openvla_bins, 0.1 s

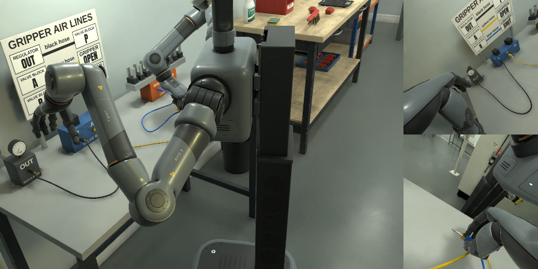R -78 -108 1580, 6 78 62, 80 34 -50, 9, tips 17 36 123, 25 61 125, 6 61 124, -14 43 56. L -382 0 1077, 6 85 53, 81 27 -52, 96, tips 17 13 122, 29 -106 123, 6 -107 125, -18 -107 121. Base. Camera 1687, -6 -85 -53

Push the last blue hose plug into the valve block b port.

118 131 124 127 110 119 0 128 128 128 128 128 128 128 128 128 128 128 128 128 128 128 128 128 128 255 128 128 128 128 128 128 128 128 128 128 128 128 128 128 128
